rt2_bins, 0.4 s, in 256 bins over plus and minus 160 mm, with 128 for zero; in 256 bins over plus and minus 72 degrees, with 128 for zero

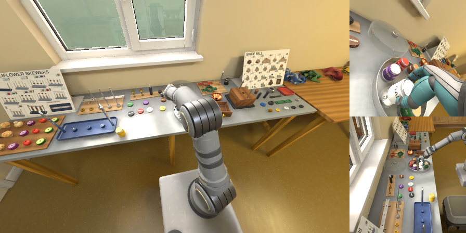R 547 -9 92, 0 0 -100, 58 -82 0, 37, tips 12 13 105, 18 63 105, 3 63 105. Base. Camera 16 143 636, 64 -13 -75, -20 -98 0

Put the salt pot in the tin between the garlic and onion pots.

0 128 127 124 127 128 127 185 129 128 127 128 128 128 128 128 128 128 128 128
